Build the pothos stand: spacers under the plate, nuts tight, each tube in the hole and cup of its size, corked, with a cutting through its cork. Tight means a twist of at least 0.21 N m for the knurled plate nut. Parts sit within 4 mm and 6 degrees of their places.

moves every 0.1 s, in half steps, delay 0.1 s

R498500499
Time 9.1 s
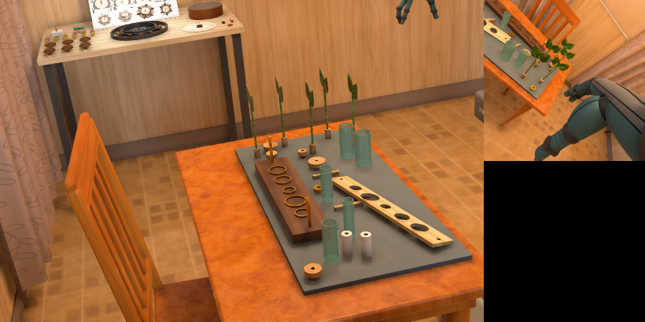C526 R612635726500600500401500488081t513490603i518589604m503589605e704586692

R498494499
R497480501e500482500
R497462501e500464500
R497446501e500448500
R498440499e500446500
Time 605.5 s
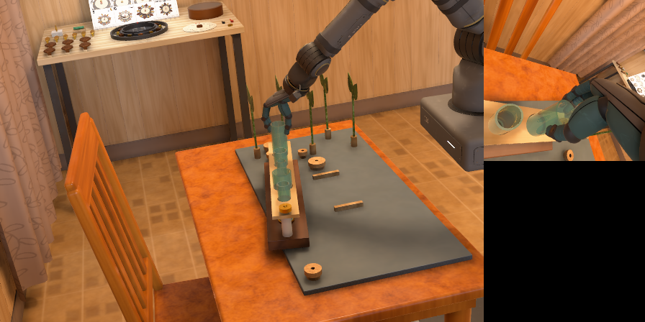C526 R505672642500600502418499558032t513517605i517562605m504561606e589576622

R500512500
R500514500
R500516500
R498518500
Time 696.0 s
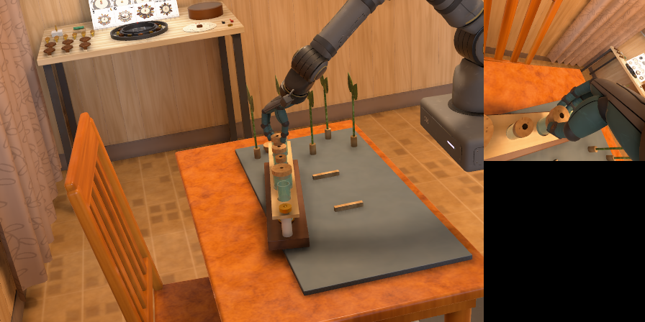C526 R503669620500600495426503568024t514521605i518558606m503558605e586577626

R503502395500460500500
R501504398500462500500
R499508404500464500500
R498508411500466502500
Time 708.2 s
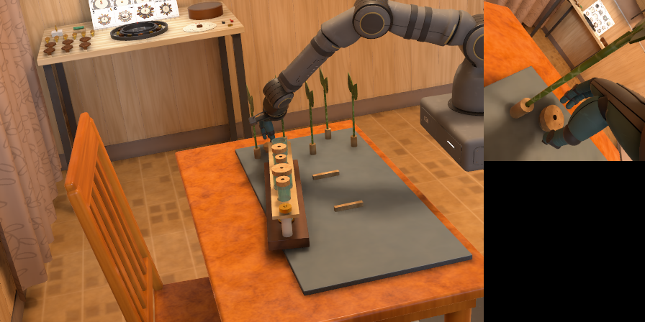C526 R499702693504600509473493596051t513507605i518572606m503571605e565608644

R499522506
R498516502
R498510502
hold
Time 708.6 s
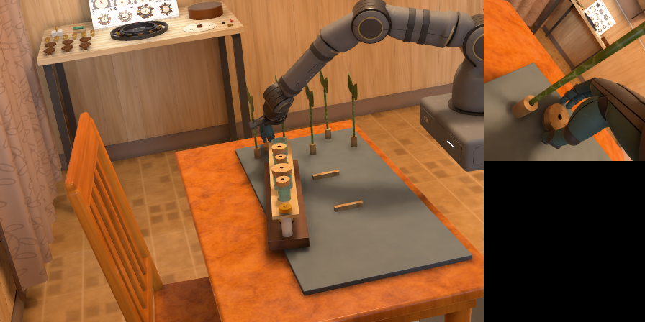C526 R499705693504600509473493596051t513507605i518572606m503571605e564611645

hold
R500500500
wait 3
Ri500499500m500497500
Rt500502500i500496500m500495500
Rm500495500
Ri500496500m500495500
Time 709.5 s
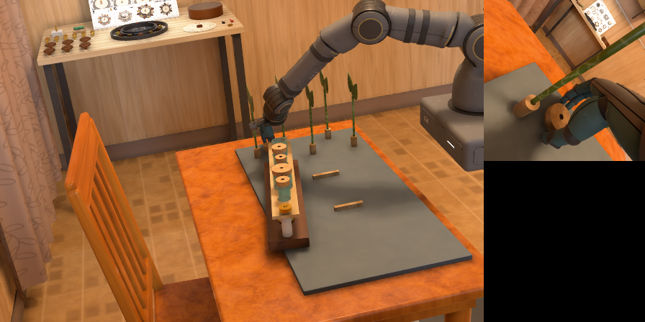C526 R499706693504600509473493596049t513508605i518570606m503569605e564611645

Rt500502500i500495500m500495500
Ri500495500m500495500
Rt500503500i500494500m500495500
Rt500503500i500494500m500495500
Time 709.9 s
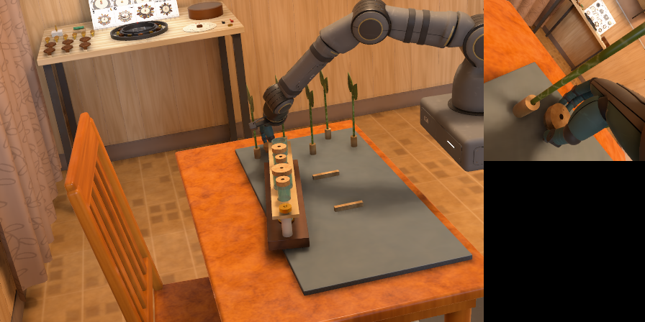C526 R499706693504600509473493596041t513510605i518564606m503563605e564611645

Rt500504500i500493500m500495500
Rt500500499i500498499m500499499
Rt500505499i500497499m500499499
Rt500511498i500495498m500498499
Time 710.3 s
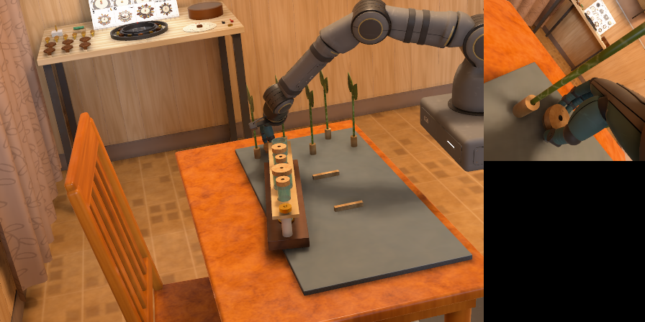C526 R499706693504600509473493596037t513510605i518559606m503559605e564611645

Rt501513498i499493498
hold
Ri499491499m500495499
Rt501511499
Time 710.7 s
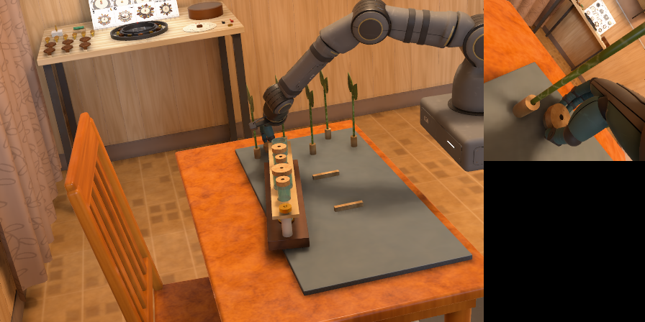C526 R499706693504600509473493596034t513512604i517560605m503559605e564611645

hold
hold
R500496500
R502492500
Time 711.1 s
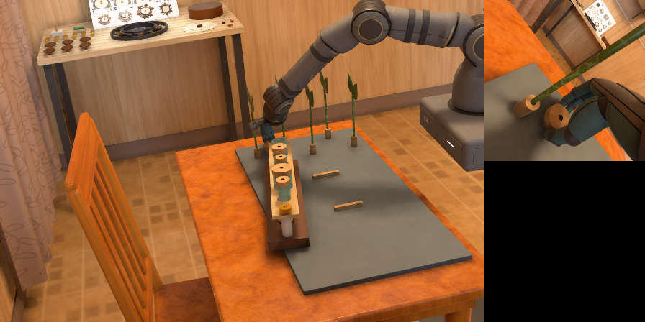C526 R499706693504600509473493596034t513511604i517559606m503558605e564611645

R502484498
R501478496
R501472494
R501470496
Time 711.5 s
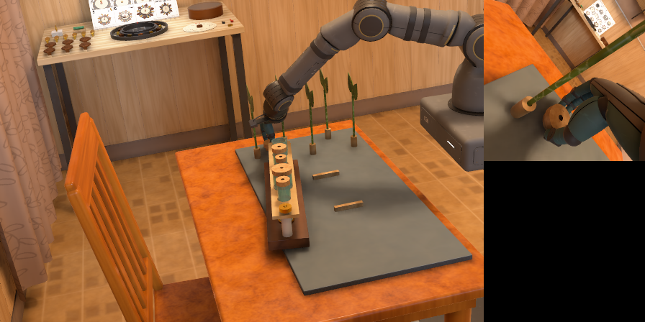C526 R499703693504600509473493596034t513511604i517559606m503558605e564609645

R503474495
R502482498
hold
R500496500
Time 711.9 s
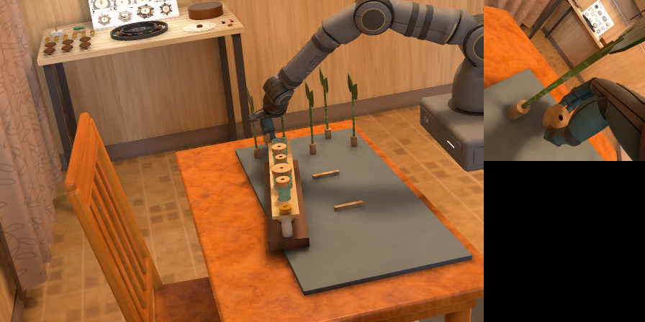C526 R499699692504600509473493596034t513511604i517559606m503558605e566606645

Rt500513498m501497499
hold
hold
R502494498
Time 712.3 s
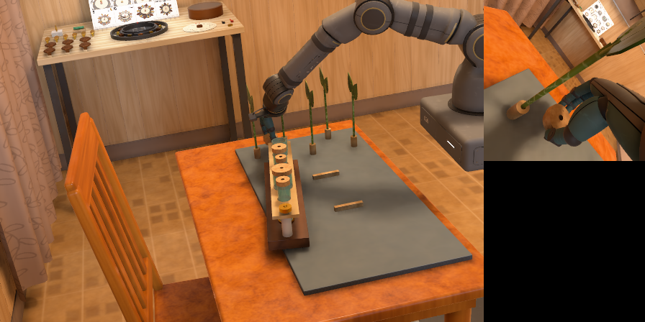C526 R499699692504600509473493596034t512512604i517559606m504558605e566605645

R503488493
R505478485e505480485
R505468474e510472480
R507456464e513462475
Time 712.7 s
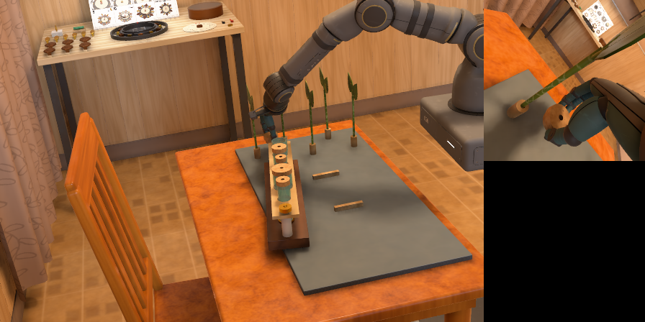C526 R500697691504600508473493596034t512512604i517559606m504558605e566604644

R507446456e519456476
R508440451e523450475
R510438447e526452476
R512440447500498500500e528452476
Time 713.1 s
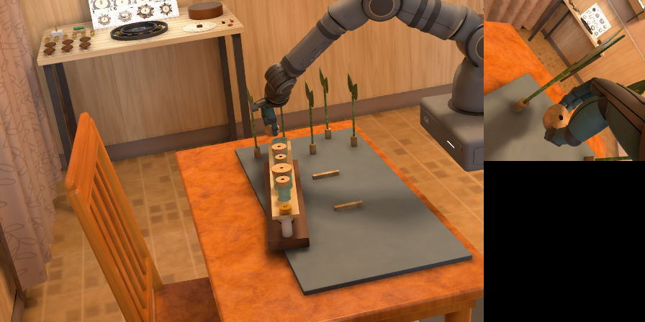C526 R501688683503600509473493596034t512512604i517559606m504558605e569597639

R512444447500496498500
R511448445500494498500
R507452443500492498500
R504460442500488500500
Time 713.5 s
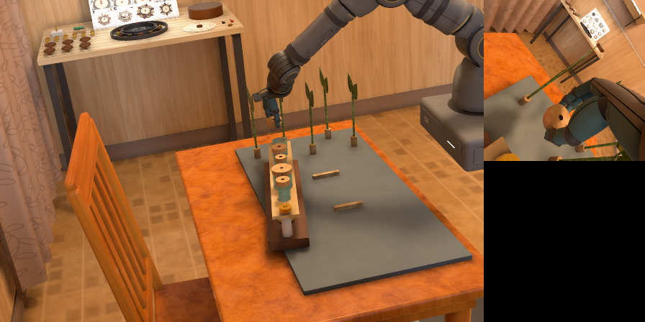C526 R503678673503600509470493595034t512512604i517559606m504558605e574588635

R502466442500482500500
R502476442498476500500
R502484442498470500500
R503492444498464500500
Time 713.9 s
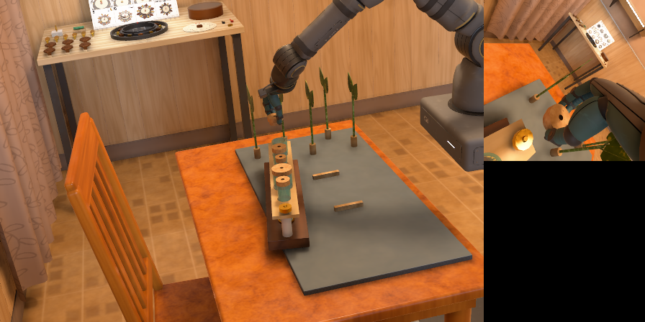C526 R503672663502600509460493591034t512512604i517559606m504558605e579583632

R501496445500460500500
R501498447500460500500
R499500447498460500500
R502500451498460500500t501512499i500492498m500496499
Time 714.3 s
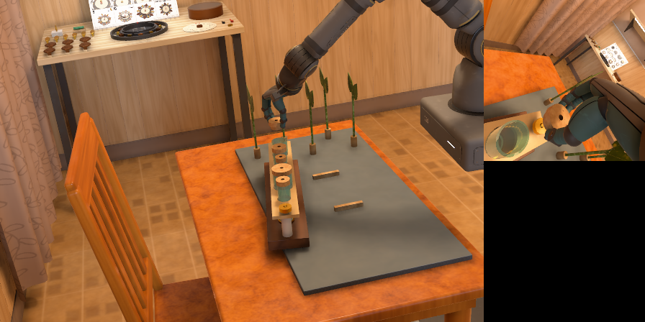C526 R504672654500600509440493580034t512512604i517559606m504558605e583579631

R501502453498460500500
R502504459498466500500e514490487
R501508467498472500500e510494488
R501510477498480500500
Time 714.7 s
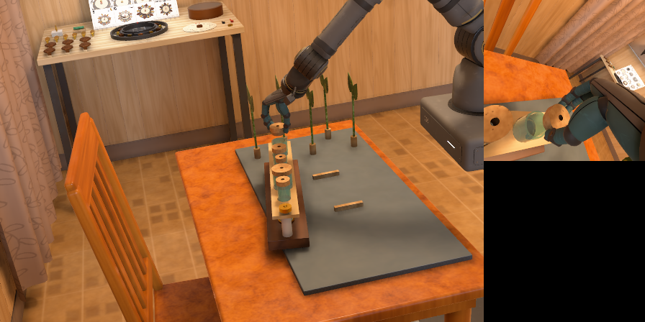C526 R504672645498600508424493564034t512511605i518559606m504558605e586576630

R501510485500486500500
R500510492
R499508496
hold
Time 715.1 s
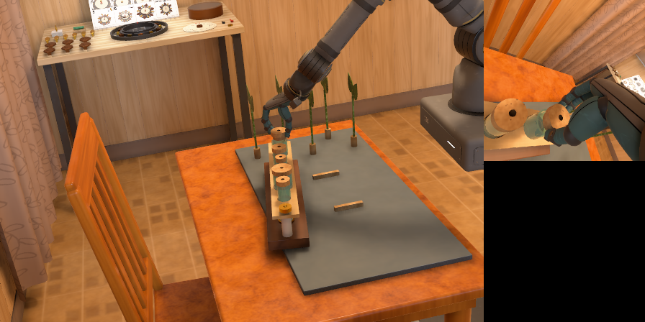C526 R504674643497600507419493558034t512511605i518559606m504558605e587576628

hold
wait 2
R498502500
hold
hold
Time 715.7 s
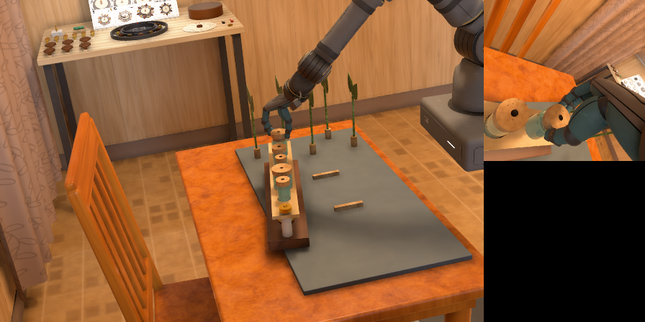C526 R504675642497600507419493558034t512511605i518559606m504558605e586577628

R498500500
hold
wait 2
Rt502512499m500497499
R500500500
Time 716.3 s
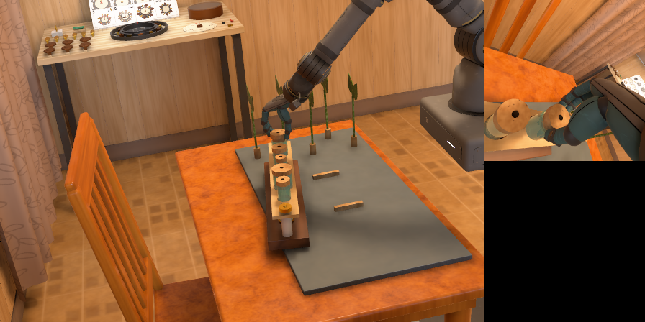C526 R503675642497600507419493558034t512511605i518559606m504558605e586577628

R500504500
R500506500
R500508500
R500506500
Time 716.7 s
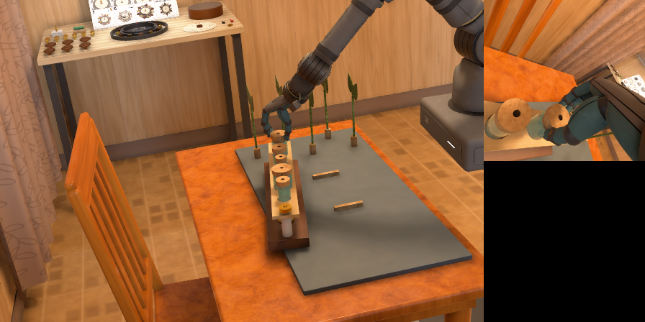C526 R503675642497600507419493558034t513511605i518559606m503558605e586577627

R500506500
R500504500
hold
hold
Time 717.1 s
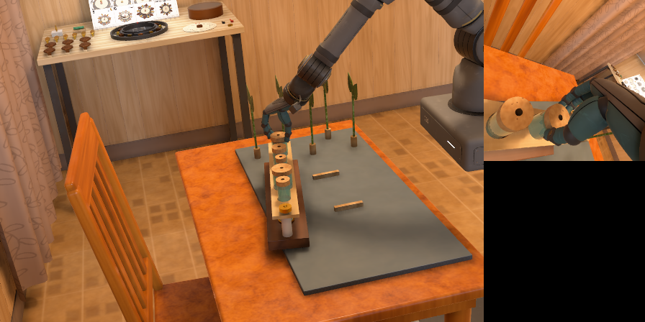C526 R503676642497600507419493558034t513511605i518559606m503558605e585578627

hold
R500502502
R500504502
hold
R500504500
R500506500
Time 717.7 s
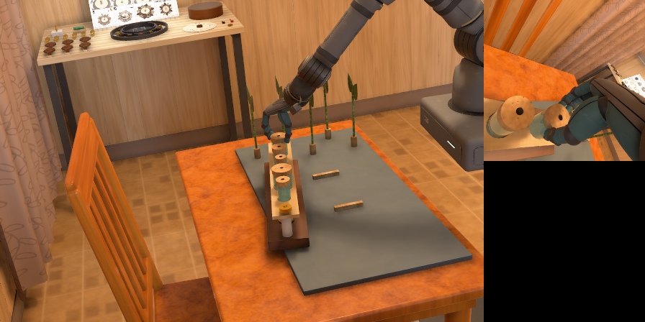C526 R504677642497600507419493558034t513511605i518559606m503558605e585578627

R498508500
R498506500
R498506500
hold
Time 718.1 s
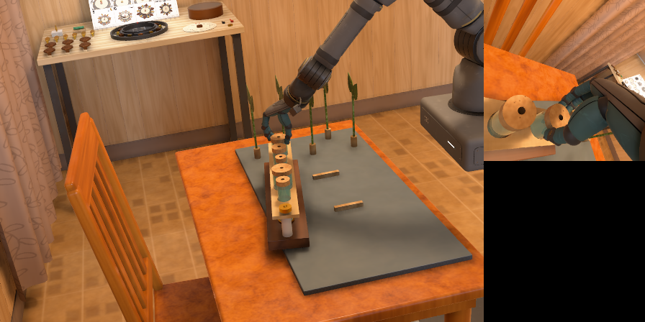C526 R503678642497600507419493558034t513511605i518559606m503558605e584579627

hold
Rt500509499i500494499m500498500
Rt500503500i500498500m500499500
Rt500499500i500501500m500501500
Rt500499500i500501500m500501500
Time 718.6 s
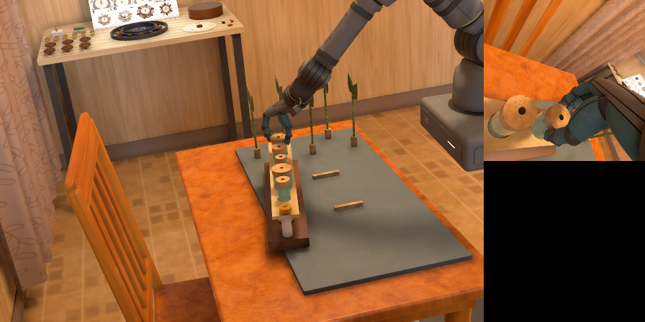C526 R503678642497600507419493558035t513511605i518559606m503558605e584579627

Rt501498500i500502500m500502500
Rt501498500i500502500m500503500
Rt500495500i500507500m500508500
Rt500494500i500511500m500512500
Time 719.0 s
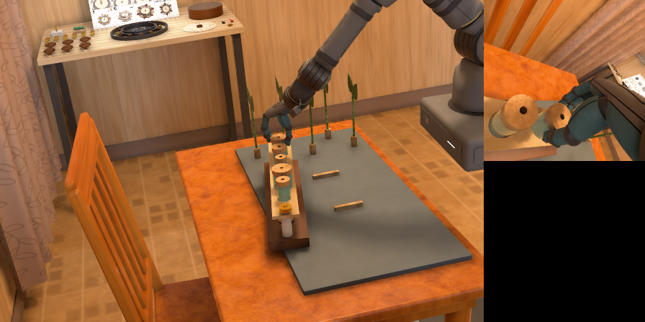C526 R503679642497600507419493558040t513508605i518562606m503561605e584579626

Rt500497500
Rt500501500
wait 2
R498496500
R498492500
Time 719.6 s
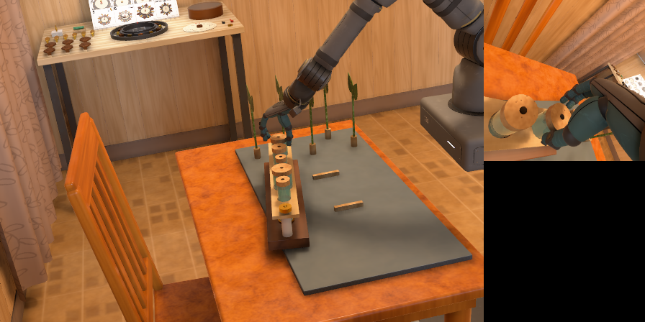C526 R503679642497600507419493558053t513506605i518572606m503572605e584579626

R498482502
R500476502
R503468504498502500500t500503500m500499500
R505466503498506502500t499502500
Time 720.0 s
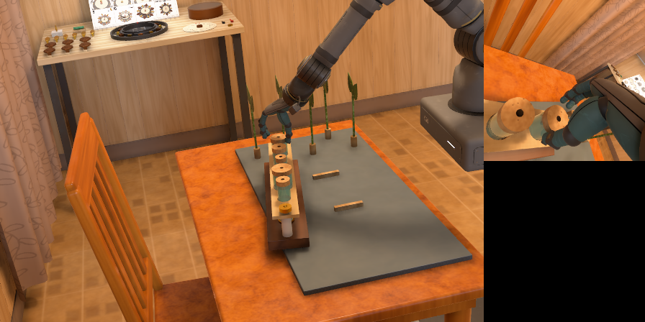C526 R503676642497600507419493558053t513506605i518572606m503572605e585578627

R509470502495512503500
R513476502493518504500t500505500i500497500m500498500
R516484501491524506500t500501500
R519490502489530508500i500501500
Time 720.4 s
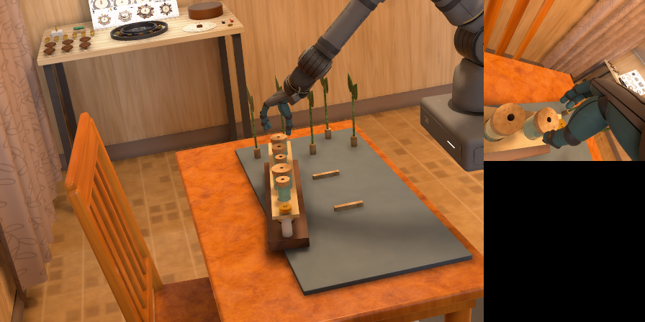C526 R504671642496600505422494563050t513509605i518571606m503571605e588575629

R523494503487534509500t500505499i500498499m500497499
R523496503488536511500t500503500i500497500m500496500
R523496503488536511500t500502500i500496500
R521496502490536512500t500502500i500498500m500499500
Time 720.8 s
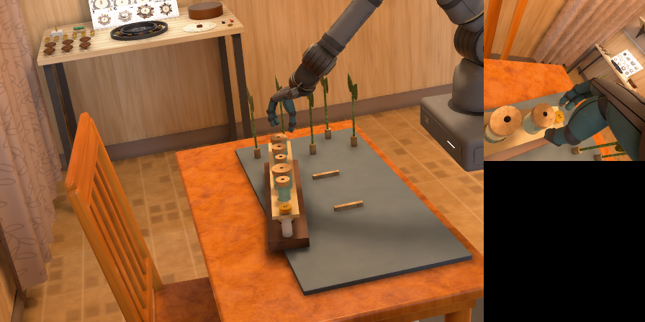C526 R508670642491600499436495577043t513513604i518569605m503568605e590573628

R521496504490536512500t500508499i500496499m500498499
R523498503490536512500t500499500i500499500m500499500
R523498503490536512500t500503500i500497500m500498500
R523498503491538514500t500501500
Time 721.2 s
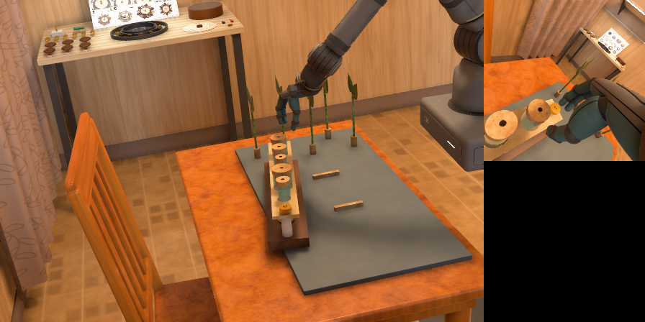C526 R512669642483598496454496589036t513517604i518565605m503565605e592572627

R523496503493536514500t500501500i500499500m500500501
R526498505493536514500t500505499i500497499m500498500
R523496503495536515500t500502500i500496500m500496500
R523496503495538515500t500502500i500498500m500499500
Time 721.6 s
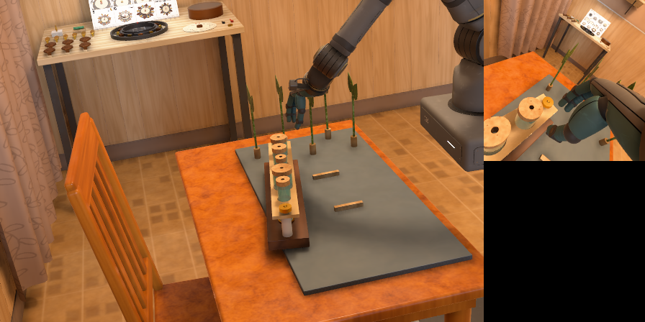C526 R515668643474596496475498597033t513518604i518563605m503564605e594571626

R523496503497538515500m500498500
R523498503497536515500t500499500m500499500
R522500506497534517500t500503500i500497500m500498500
R522502508500532520500t500501500i500498500m500498500
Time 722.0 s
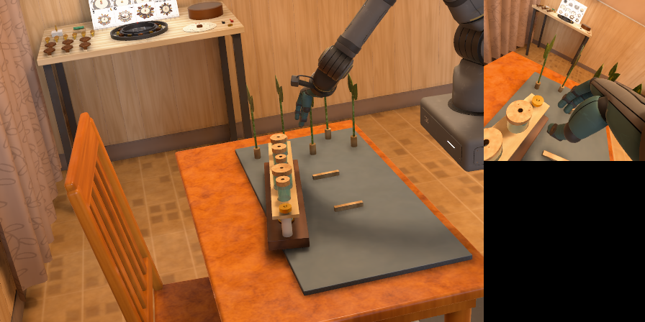C526 R519668644464593500498499600029t513519604i518561605m503561605e595571624

R524504516501528524500i500499500m500499500e509500482
R524506519504526528500t500504499i500497499m500498499
R526508527504522530500t500499500i500500501m500499500
R527510531505518534500t500502500i500498500m500499500
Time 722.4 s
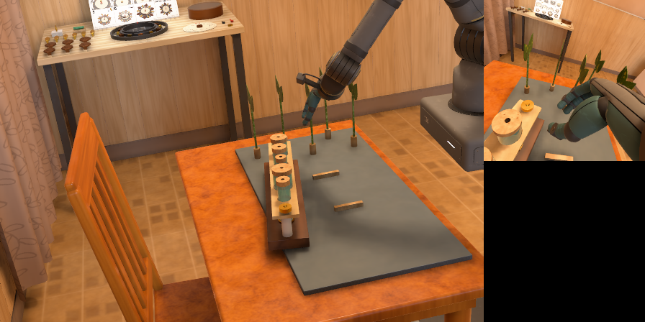C526 R523668646452587508516500599025t513521604i518558605m503560605e597571622

R526514536507516535500t500506499i500496499m500498500
R526516538509516535500t500499500i500499499m500501500
R526518536511518534500t500502500i500497500m500499500
R525516534511518534500t500497501i500502501m500498500
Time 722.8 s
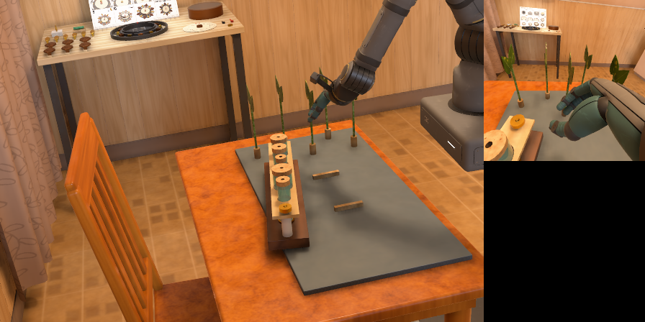C526 R527670652437575517526500597019t513525604i518555604m503558605e597572618

R527518533512518536500t500501500i500501500m500499500
R525516534512518536500t500498500i500502500m500499500
R525516534514518536500t500499500
R525516534513516534500
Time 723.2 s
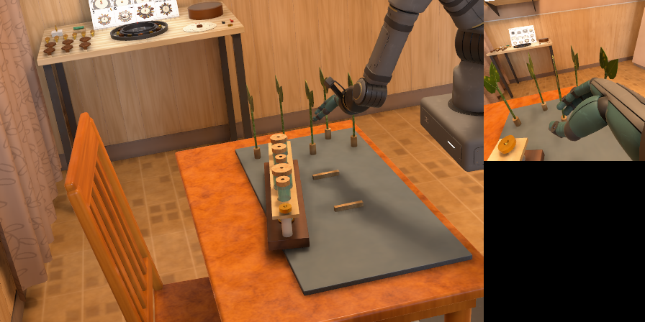C526 R531673658425559529536500593021t513523604i518556605m503557605e593577612

R526516536515516534500
R526516536515518534500
R526516536517518533500
R526518536517518531500
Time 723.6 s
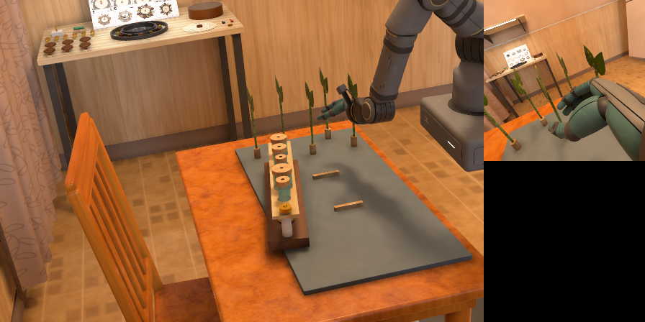C526 R536675664418540541545501589022t513522604i518557605m503557605e587586605

R524518536518516529500
R517516535518516527500
R508514531515514523500
R498512529512510518500
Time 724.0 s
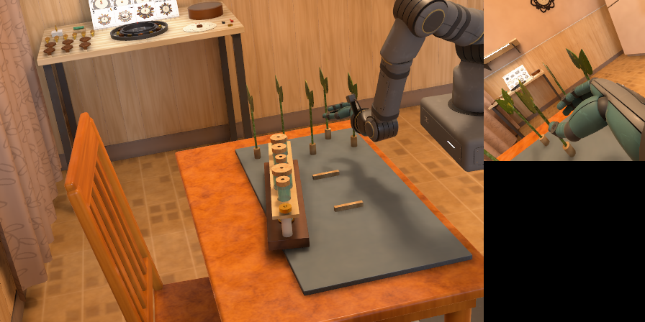C526 R540677671417520552554500584022t513522604i518557605m503557605e581598600

R487510527507506513500
R477506527
R472504524
R470504523
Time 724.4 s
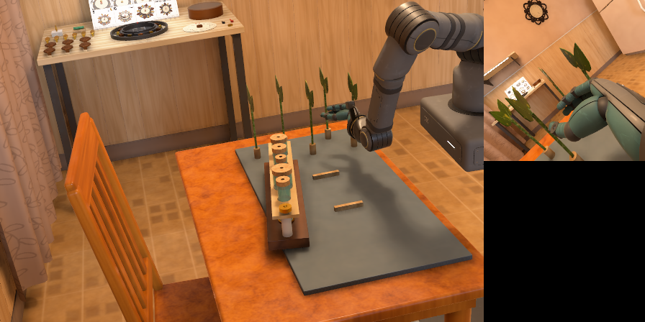C526 R538678675418509557558501582022t513522604i518557605m503557605e577605600

R468504525
R468502525e489514508
R472500522
R477500515500500500500
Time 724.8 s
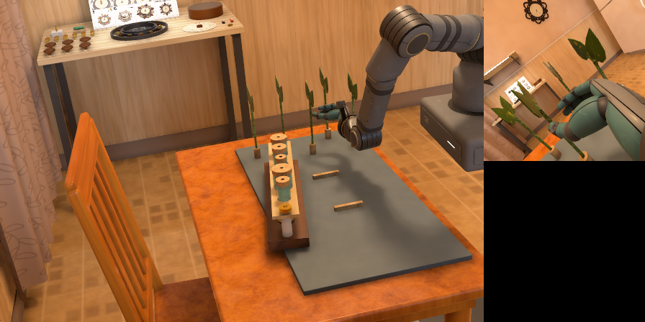C526 R533679680419509557558501582022t513522604i518557605m503557605e575607602

R482498512
R487500509
hold
hold
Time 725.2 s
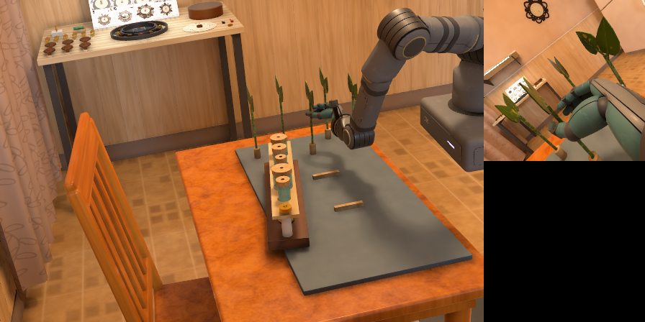C526 R529679682419508558558501582022t513522604i518557605m503557605e574609603

hold
R498500500
hold
hold
R498502502
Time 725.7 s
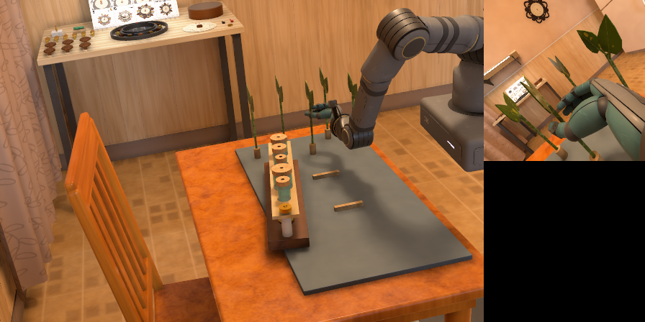C526 R529679682419509557558501582022t513522604i518557605m503557605e574609603

hold
hold
R498500500
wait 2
Rt500502500i500498500m500498500
Rt500504500i500496500m500496500
Rm500496500
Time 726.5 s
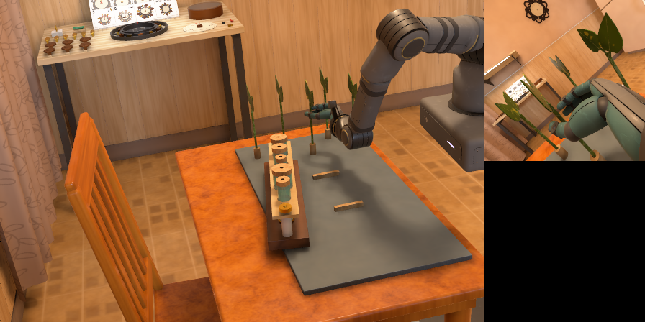C526 R529679682419509557558501582021t513523604i518556605m503556605e573609604

Rt500503500i500496500m500496500
Rt500503500i500496500m500496500
Rt500503500i500496500m500496500
Rt500503500i500496500m500496500
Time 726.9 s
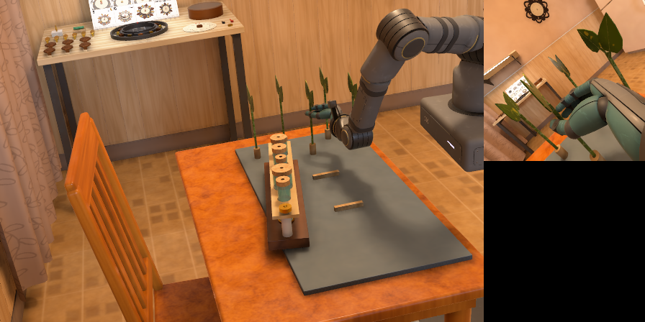C526 R529679682419509557558501582012t513527604i518551605m503551605e573609604

Rt499503500i500496500m500496500
Rt499503500i500496500m500495500
Rt500503500i500495500m500495500
Rt500499500i500495500m501500500
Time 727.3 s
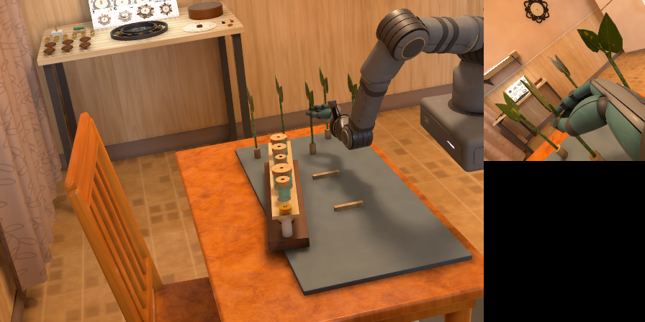C526 R529679682419509557558501582004t513530604i518547605m503547605e573609604

Rt500502499i500499499m500499499
Rt501507497i499498498m500498498
Rt501508498m500498499
hold
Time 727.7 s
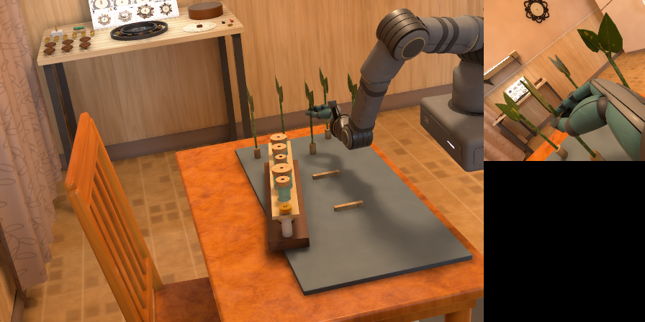C526 R529679682419509557558501582002t513530604i518544605m504545605e573609604

Rt500505499m500498499
Ri500497499
R500496502m500497499
R498494502
R498490502
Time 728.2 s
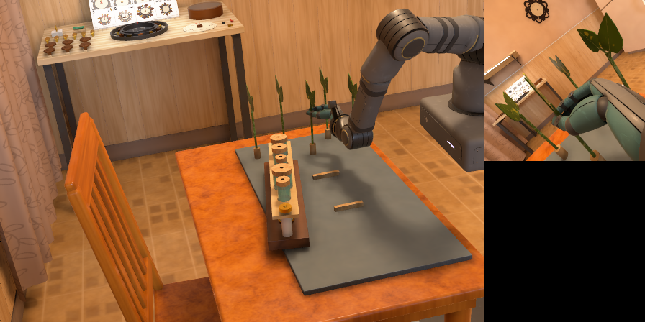C526 R529679682419509557558501582000t513532604i517545605m503545605e573609604

R500486502
R502484502
R502484502
R500486500
